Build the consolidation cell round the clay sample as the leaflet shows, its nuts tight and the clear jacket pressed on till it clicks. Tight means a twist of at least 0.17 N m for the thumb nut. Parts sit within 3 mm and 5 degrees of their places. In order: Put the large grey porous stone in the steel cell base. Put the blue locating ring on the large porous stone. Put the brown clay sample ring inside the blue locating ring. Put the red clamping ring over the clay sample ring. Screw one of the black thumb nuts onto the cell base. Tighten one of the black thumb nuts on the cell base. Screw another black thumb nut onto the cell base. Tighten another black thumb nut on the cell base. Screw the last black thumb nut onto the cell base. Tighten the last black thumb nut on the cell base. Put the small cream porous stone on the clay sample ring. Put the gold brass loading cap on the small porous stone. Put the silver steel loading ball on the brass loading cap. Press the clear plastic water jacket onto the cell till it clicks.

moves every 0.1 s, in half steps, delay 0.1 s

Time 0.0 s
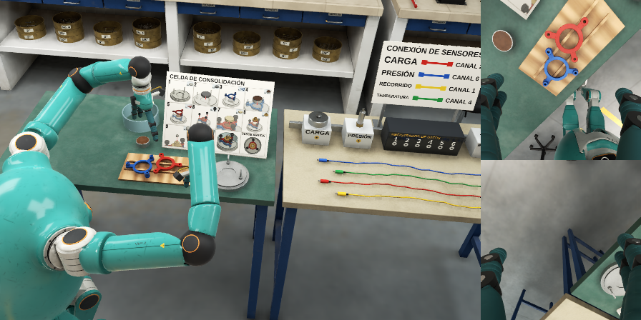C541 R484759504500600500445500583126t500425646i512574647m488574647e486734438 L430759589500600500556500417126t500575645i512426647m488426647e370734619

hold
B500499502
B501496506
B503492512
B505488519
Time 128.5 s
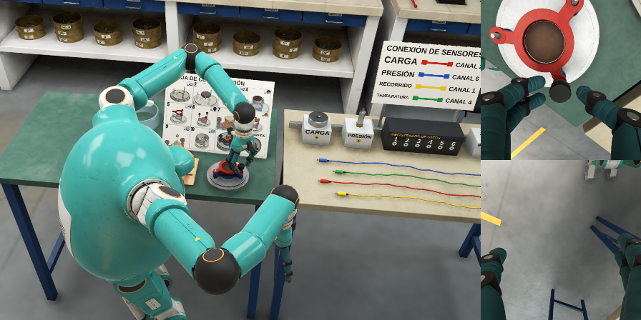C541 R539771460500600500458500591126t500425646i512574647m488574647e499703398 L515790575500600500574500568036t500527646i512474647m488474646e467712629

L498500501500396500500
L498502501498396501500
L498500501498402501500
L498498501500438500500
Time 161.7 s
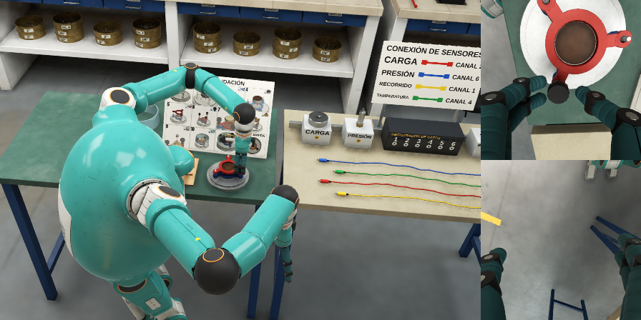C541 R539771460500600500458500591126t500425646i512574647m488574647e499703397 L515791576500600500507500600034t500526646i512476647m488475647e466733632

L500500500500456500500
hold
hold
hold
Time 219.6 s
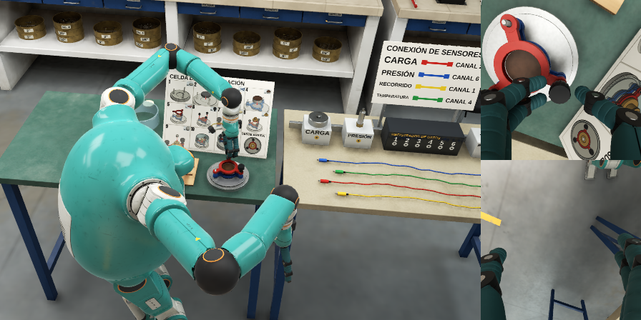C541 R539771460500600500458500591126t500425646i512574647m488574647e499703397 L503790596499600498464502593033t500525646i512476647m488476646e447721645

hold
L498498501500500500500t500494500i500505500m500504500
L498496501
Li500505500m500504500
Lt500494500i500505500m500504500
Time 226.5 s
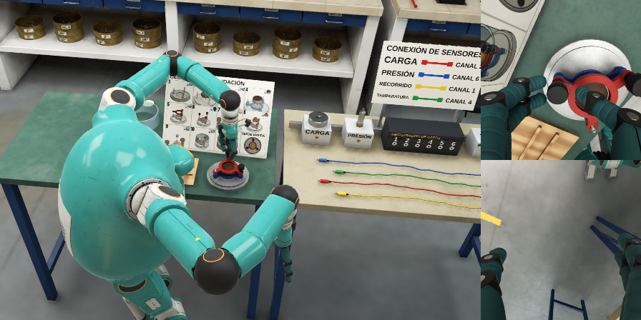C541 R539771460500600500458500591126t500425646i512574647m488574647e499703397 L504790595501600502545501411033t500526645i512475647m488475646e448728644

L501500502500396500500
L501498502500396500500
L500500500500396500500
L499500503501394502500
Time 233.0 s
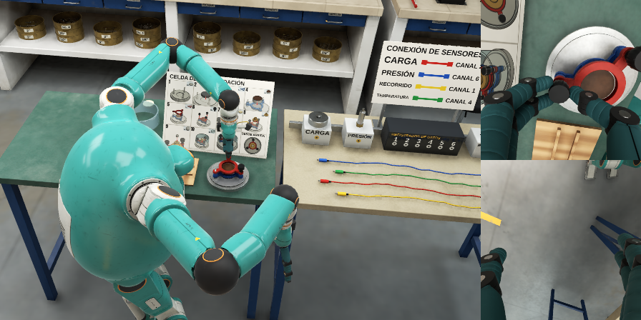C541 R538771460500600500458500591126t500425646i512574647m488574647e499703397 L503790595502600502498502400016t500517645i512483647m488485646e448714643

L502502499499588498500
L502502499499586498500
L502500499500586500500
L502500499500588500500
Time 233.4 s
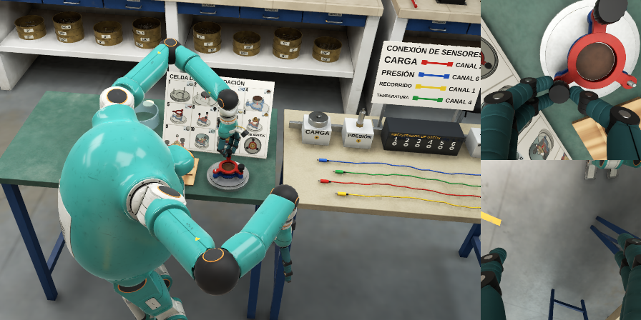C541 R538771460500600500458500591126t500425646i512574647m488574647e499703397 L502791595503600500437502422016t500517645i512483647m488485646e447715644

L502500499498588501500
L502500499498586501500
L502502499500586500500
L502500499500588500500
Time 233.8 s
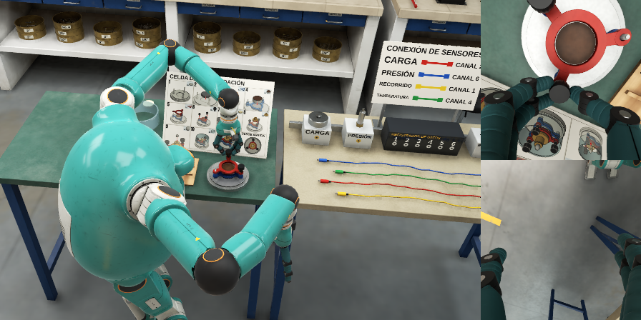C541 R538771460500600500458500591126t500425646i512574647m488574647e499703397 L503791596502600499403501476016t500518645i512483647m488485646e446717644

L502500499500588500500m500503499
L501502497498570501500
L501502497498536501500
hold
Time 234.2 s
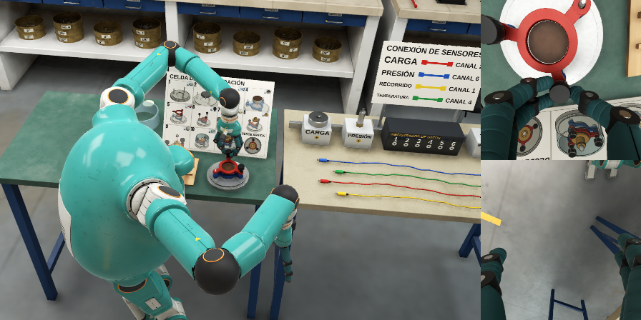C541 R539771460500600500458500591126t500425646i512574647m488574647e499703397 L503791596501600498407501536016t500518645i512484647m488485646e447718644

hold
L499500496500456500500t500494498i500505498
L499502496500412500500t500498499i500502499m500501500e500492500
L499502496499396498500t500501500i500499500m500499500
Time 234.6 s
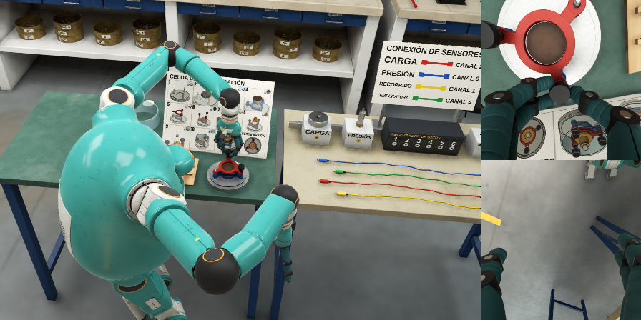C541 R539771460500600500458500591126t500425646i512574647m488574647e499703397 L503791596501600498404501529016t500518645i512484647m488485646e447718644

L498502494500394500500t500502500i500497500m500498500
L499502496500394500500t500503500i500496501m500497500
L501500497500394500500t500504500i500495500m500497500
L501500497500394500500t500505500i500493500m500494500e505492497
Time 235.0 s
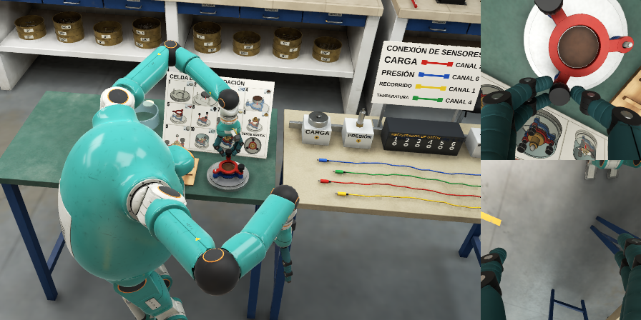C541 R539771460500600500458500591126t500425646i512574647m488574647e499703397 L503791595502600499412502453021t500520645i512482647m488482646e447718644

L502500499500396500500i500495500m500493500
L502498499500396500500m500495500
L503498501500396500500m500498500
L503500501500396500500
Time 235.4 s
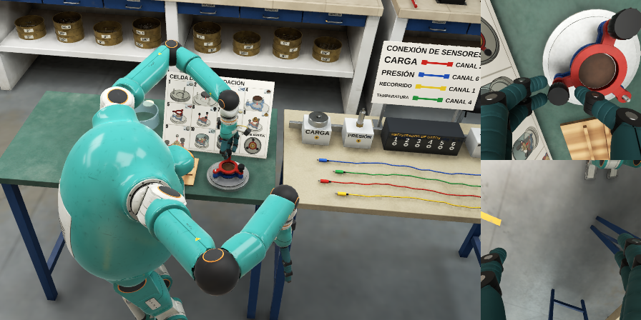C541 R539771460500600500458500591126t500425646i512574647m488574647e499703397 L503791595502600501471502404032t500525645i512476647m488476646e448717644

L503500501500396500500e505494497
L500500500500394500500
L503500501500394500500
L503502501500396500500
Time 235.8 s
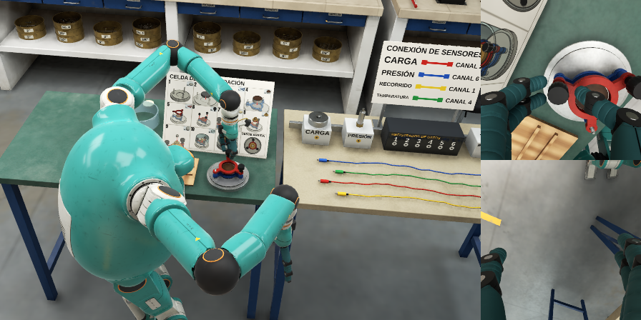C541 R539771460500600500458500591126t500425646i512574647m488574647e499703397 L503790595501600502548502412032t500525645i512476647m488475646e449716643

L501500502500396500500e503494498
L501500502500396500500
L501500502500396500500
L499500503500396500500
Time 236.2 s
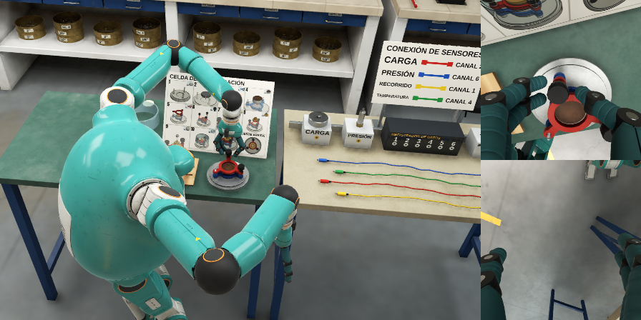C541 R539771460500600500458500591126t500425646i512574647m488574647e499703397 L504791595499600502596502472032t500525645i512476647m488475646e450716642

L499500503500396500500
L499500503500394500500e499492498
L499500503500396500500
L499500503500396500500
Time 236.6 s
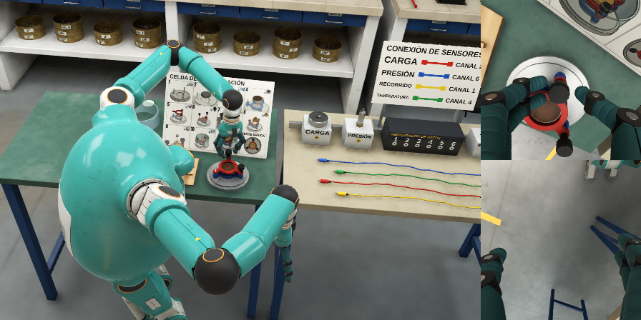C541 R539771460500600500458500591126t500425646i512574647m488574647e499703397 L504791596498600501588502548032t500525645i512476647m488475646e450715643

L498502501500396500500
L498500501500396500500
L498500501500396500500e496490501
L497500499498396501500
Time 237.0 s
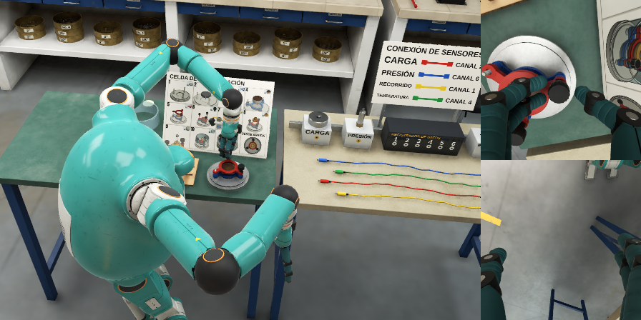C541 R539771460500600500458500591126t500425646i512574647m488574647e499703397 L504791596498600499528501596032t500525645i512476647m488475646e449715643

L497500499500402500500
L499500498500438500500
L500500500
hold
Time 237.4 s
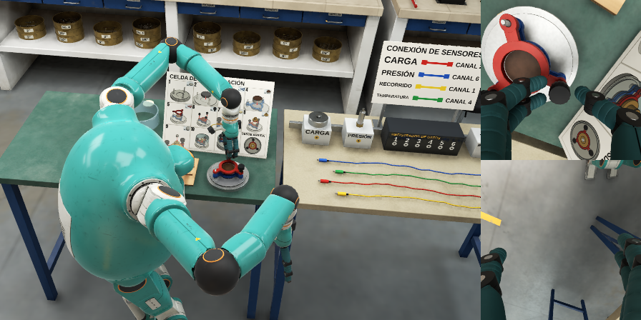C541 R539771460500600500458500591126t500425646i512574647m488574647e499703397 L503791596499600498464502593032t500525645i512476647m488475646e448714643

L500500500500500500500
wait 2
Lt500496500i500505500m500504500
L501498502t500495500m500505500
Li500505500
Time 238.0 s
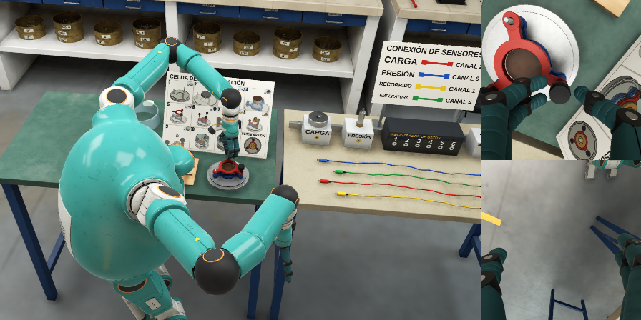C541 R539771460500600500458500591126t500425646i512574647m488574647e499703397 L503791596499600498462502593029t500524645i512478647m488477646e448714643

Lt500495500i500505500m500505500
Lt500495500i500505500m500505500
Li500505500m500505500
Lt500501500i500501500m500505500
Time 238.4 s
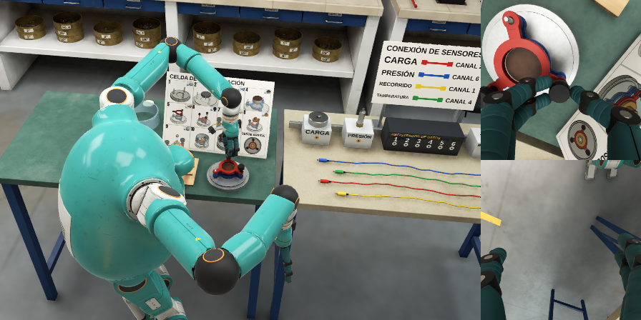C541 R539771460500600500458500591126t500425646i512574647m488574647e499703397 L503790596499600498462502593019t500519646i512482647m488482646e448714643

Lt500501500m500505500
Lt500497499i500503499m500501500
Lt500493498i500506498m500502499
Lt500492498
Li500506498m500503498
Lt500494498
L500500500500504500500
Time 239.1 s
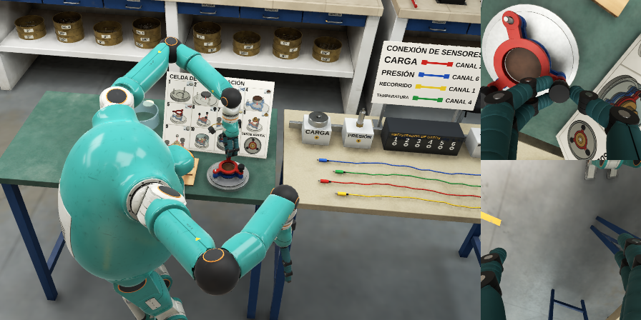C541 R539771460500600500458500591126t500425646i512574647m488574647e499703397 L503790596499600498462502593017t500518646i512483647m488484647e448714643

L502500499500534500500
L502502499500566500500
L502502499500584500500
L502502499500588500500
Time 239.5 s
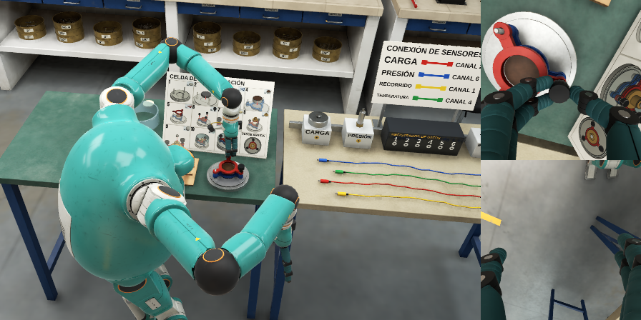C541 R539771460500600500458500591126t500425646i512574647m488574647e499703397 L503791596499600498487502599017t500518645i512483647m488484646e448714643

L503502501500586500500
L503502501500586500500
L502502499500588500500t500493498i500508498m500505499
L502502499500588500500i500509497
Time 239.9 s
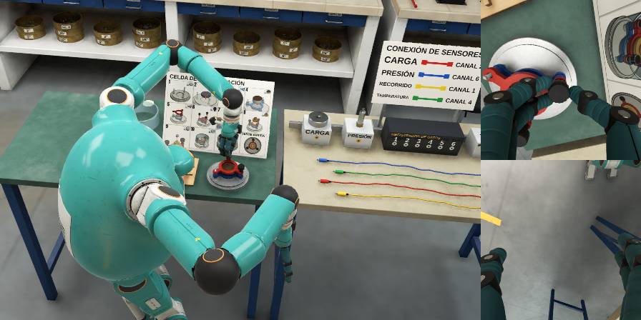C541 R538771460500600500458500591126t500425646i512574647m488574647e499703397 L504791596498600499550502587017t500517645i512482647m488484646e449716643

L502502499500588500500
L502502499502588499500
L503500501502588499500
L501500502500588500500i500510497
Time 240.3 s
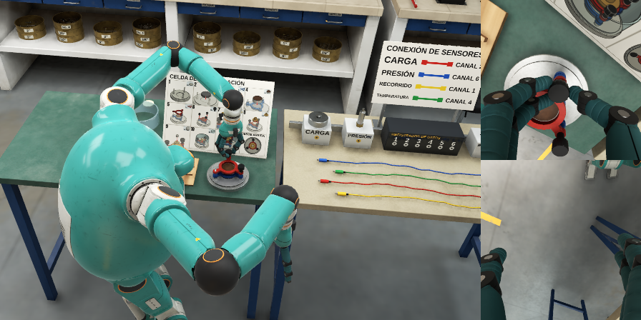C541 R538771460500600500458500591126t500425646i512574647m488574647e499703397 L504791595498600501593502538016t500517645i512482647m488485646e450717643

L501502502500586500500
L502502503500586500500
L503502505502574499500m500501500
L501500502500470500500
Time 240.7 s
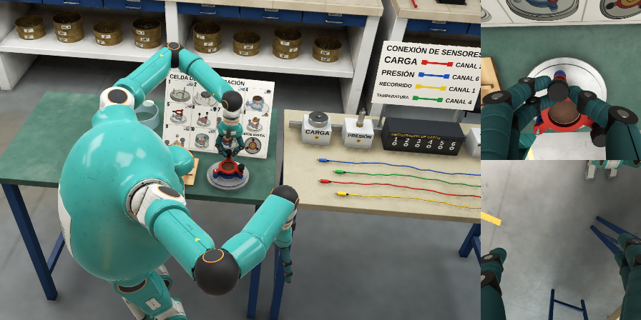C541 R538771460500600500458500591126t500425646i512574647m488574647e499703397 L504791594498600502596502474015t500516645i512481648m488487646e450718643

hold
hold
hold
hold
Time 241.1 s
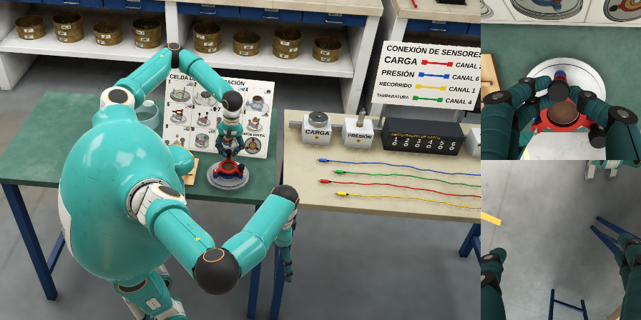C541 R539771460500600500458500591126t500425646i512574647m488574647e499703398 L504791594498600502599502486015t500516645i512481648m488487646e450719643

L501500504t500496498i500506498m500501499
L499498506t500499500i500501500m500501500
L499498506t500501500i500499500m500499500
Lt500502500i500497500m500497500
Lt500503500i500496500m500496500
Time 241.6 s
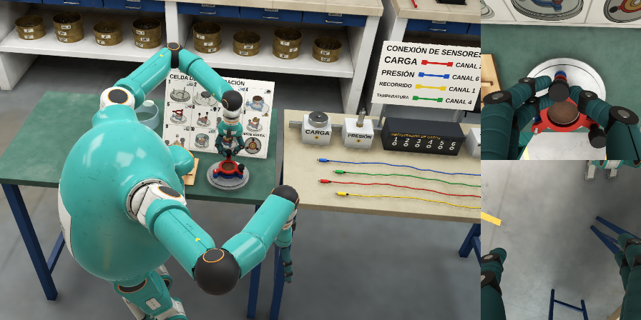C541 R539771460500600500458500591126t500425646i512574647m488574647e499703397 L504791595498600501599502486017t500518646i512481648m488486646e450719643

Lt500504500i500496500m500496500
Lm500496500
Lt500494500i500508499m500499500
Lt500494500i500508499
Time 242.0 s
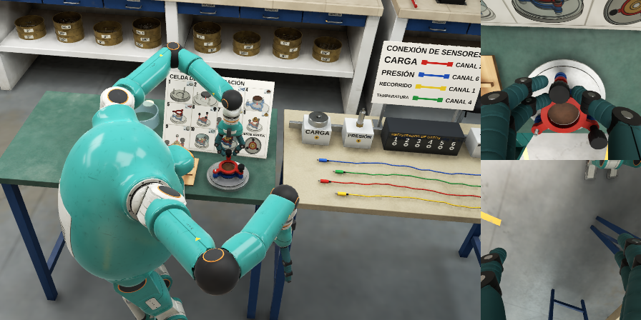C541 R539771460500600500458500591126t500425646i512574647m488574647e499703397 L504791595498600502599502486025t500522646i512477648m488482646e449719643

Lt500494500i500508499m500499500
Lt500499499i500507499m500499500
Lt500492497i500506498m500504499
Lt500482492i500513495m500512496
Lt500474487i500519491m500519493
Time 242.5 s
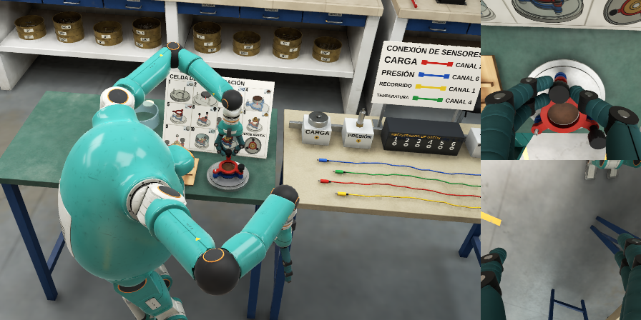C541 R539771460500600500458500591126t500425646i512574647m488574647e499703397 L504791595498600502599502487019t500518646i512483647m488481646e449719643

Lt500473486i500520491
Lt500477489i500518493m500514495
Lt500481492i500514495m500510497
Lt500479490i500516493m500512495
Lt500477489i500518492m500514495
Lt500474487i500520491m500516493
hold
L498500501500504500500m500516494
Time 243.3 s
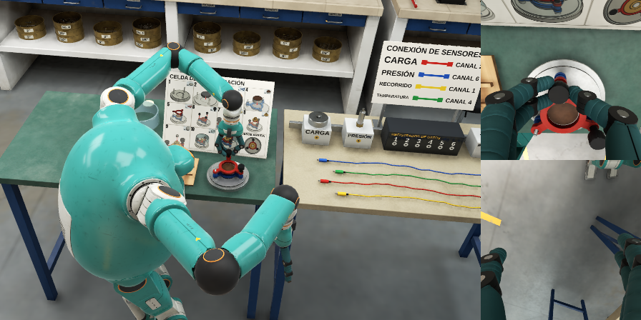C541 R539771460500600500458500591126t500425646i512574647m488574647e499703397 L504791595498600502599502486014t500516645i512484647m488484645e450719643

L500498500500508500500
L500498500500510500500
L500498500500510500500
L500498500500510500500
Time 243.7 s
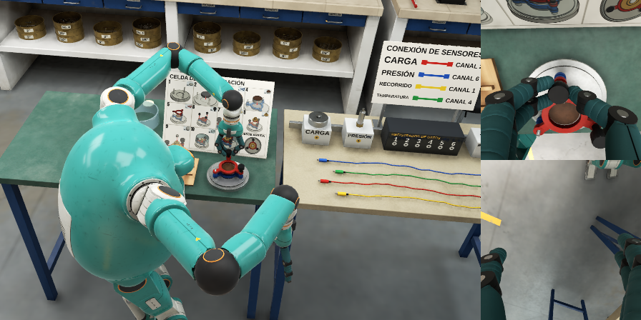C541 R539771460500600500458500591126t500425646i512574647m488574647e499703397 L504791595498600502598502481014t500516645i512484647m488484646e450719643

L501498502500510500500
L501500502500510500500
L498500501502508499500
L498500501502508499500
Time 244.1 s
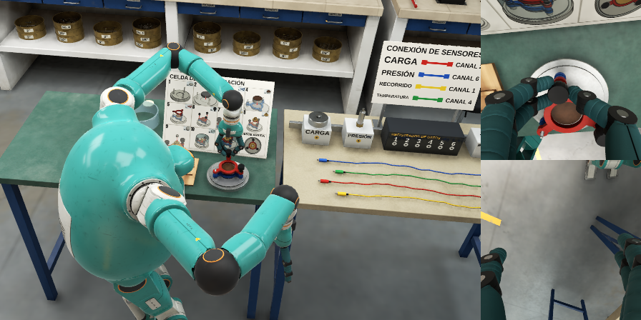C541 R538771460500600500458500591126t500425646i512574647m488574647e499703397 L504791595498600502597503474014t500515645i512484647m488484646e450719643

L500500500500506500500
hold
L498500501500504500500
hold
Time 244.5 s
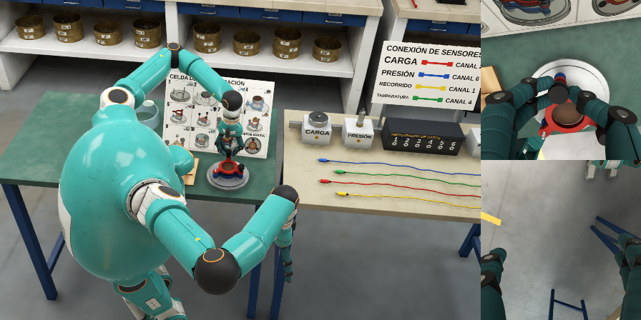C541 R539771460500600500458500591126t500425646i512574647m488574647e499703397 L504791595498600502596502472014t500516645i512484647m488484646e450719643

L501500502500504500500
L500500500500504500500
L498500501500504500500
L498500501500504500500
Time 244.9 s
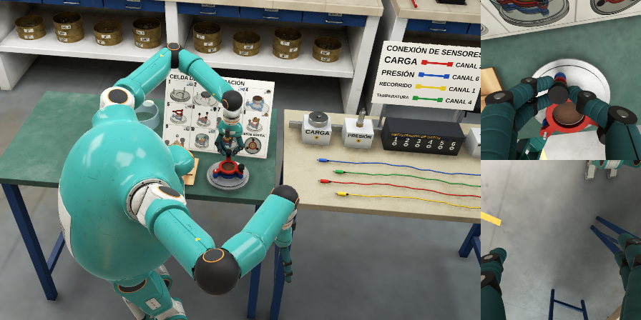C541 R538771460500600500458500591126t500425646i512574647m488574647e499703397 L504791595498600502595502469014t500516645i512484647m488484646e450719643

L498500501500504500500
L498500501500506500500
hold
L498498501500506500500
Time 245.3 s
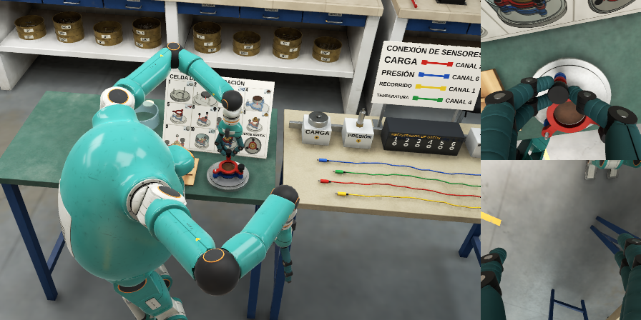C541 R539771460500600500458500591126t500425646i512574647m488574647e499703397 L504791595498600502594502467014t500516645i512484647m488484646e450719643

L500498500500510500500
L500500500500512500500
L499500503499510498500
L498500501499510498500e497492499
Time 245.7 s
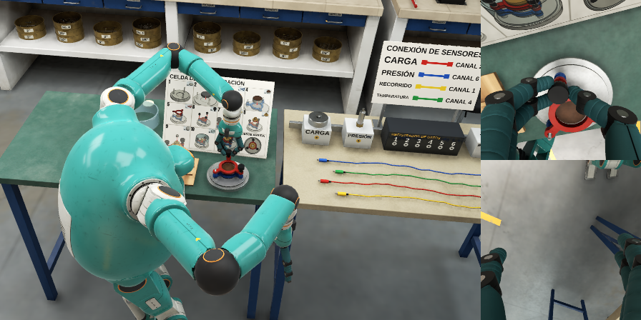C541 R539771460500600500458500591126t500425646i512574647m488574647e499703397 L504791595498600502592502461014t500515645i512484647m488484646e450719643

L498500501500510500500
L498498501500510500500
L498498501500512500500
L500500500500512500500
